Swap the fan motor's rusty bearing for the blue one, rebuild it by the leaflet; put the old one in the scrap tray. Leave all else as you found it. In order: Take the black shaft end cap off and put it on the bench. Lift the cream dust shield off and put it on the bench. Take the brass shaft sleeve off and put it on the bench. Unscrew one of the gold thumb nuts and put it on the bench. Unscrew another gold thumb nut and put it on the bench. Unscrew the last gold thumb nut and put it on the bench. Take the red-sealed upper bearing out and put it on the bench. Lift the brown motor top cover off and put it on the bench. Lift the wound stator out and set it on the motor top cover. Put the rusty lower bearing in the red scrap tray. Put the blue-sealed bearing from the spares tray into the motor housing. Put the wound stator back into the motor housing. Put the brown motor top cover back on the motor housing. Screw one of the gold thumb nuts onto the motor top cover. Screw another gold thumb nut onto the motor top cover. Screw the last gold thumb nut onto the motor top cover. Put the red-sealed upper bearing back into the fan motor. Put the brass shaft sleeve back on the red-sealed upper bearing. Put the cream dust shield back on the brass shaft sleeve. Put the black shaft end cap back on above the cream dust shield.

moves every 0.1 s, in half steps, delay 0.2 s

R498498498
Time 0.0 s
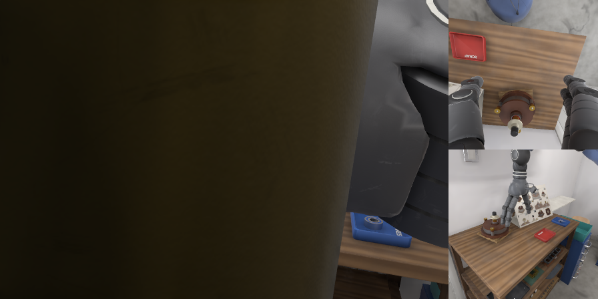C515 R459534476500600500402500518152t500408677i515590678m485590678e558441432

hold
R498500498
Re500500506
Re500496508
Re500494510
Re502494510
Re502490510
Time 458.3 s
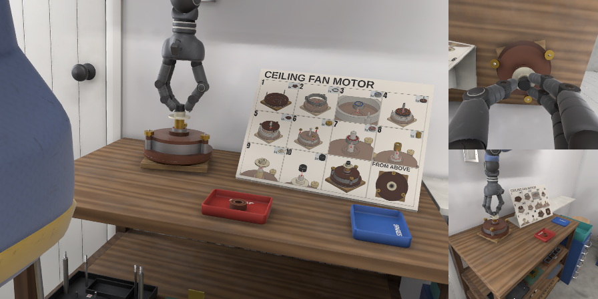C515 R474547528500600501403500524021t500477676i515520678m485520678e531420441

Ri500503500m500503500
hold
R497486499
R496466498
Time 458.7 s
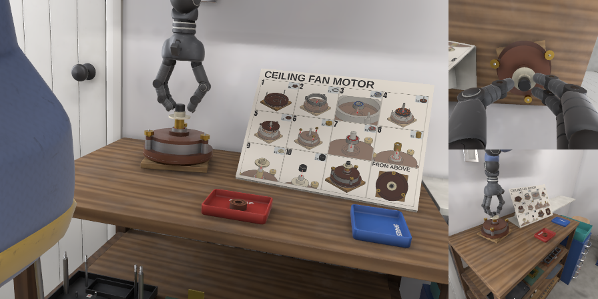C515 R474547528500600501403500524035t500471676i515528678m485529678e531420441

R495450491t500490500i500509500m500509500
R492446479t500482500i500518500m500517500
R487456459t500475500i500525500m500524500
R482472434t500478500i500523500m500523500e523478477
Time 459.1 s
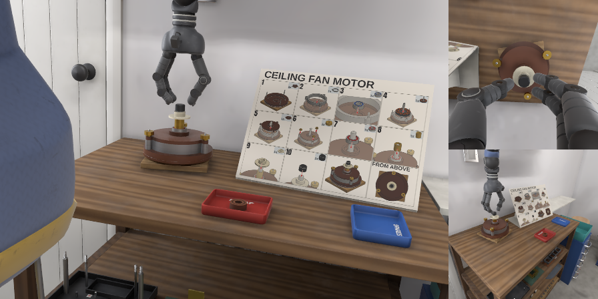C515 R473540526500600501403500524044t500466676i515532678m485533678e532415438

R478484416e529480474
R476488409e531486474
R476488409e531490474
R476488412e528492476
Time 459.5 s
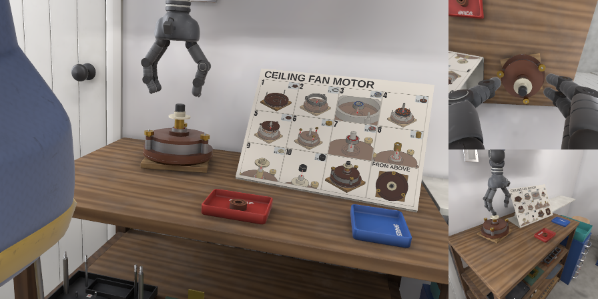C515 R470535514500600501403500524091t500442676i515556678m485556678e537411433

R481492425e524496481
R485494444e516498488
R489496467
R494498485
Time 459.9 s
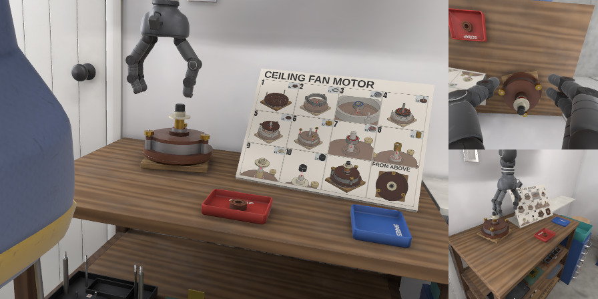C515 R466532494500600502403500524095t500440676i515558678m485558678e544407427

hold
hold
R497496499
hold
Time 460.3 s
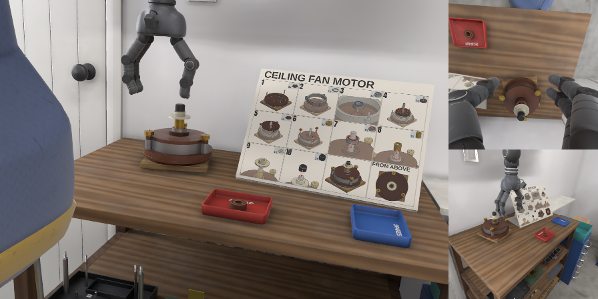C515 R465532491500600501403500524095t500440676i515558678m485558678e544407426

hold
R496496498
hold
hold
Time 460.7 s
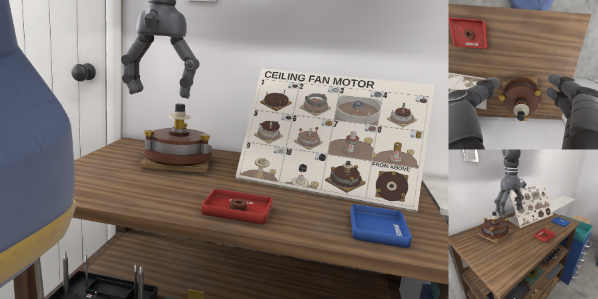C515 R465532491500600501403500524095t500440676i515558678m485558678e544407426

hold
hold
hold
hold
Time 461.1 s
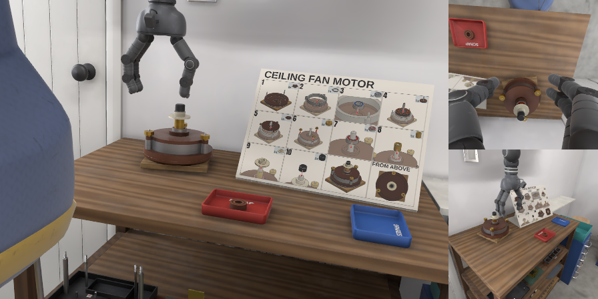C515 R465532491500600501403500524095t500440676i515558678m485558678e544407426

hold
hold
hold
hold
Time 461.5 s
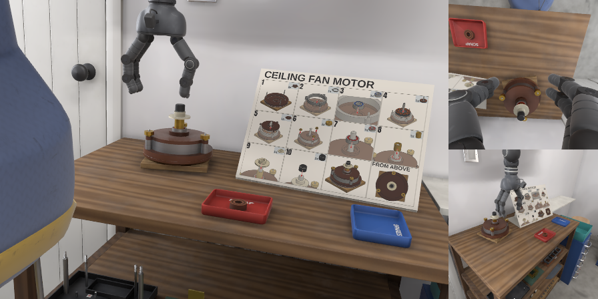C515 R465532491500600501403500524095t500440676i515558678m485558678e544407426

done
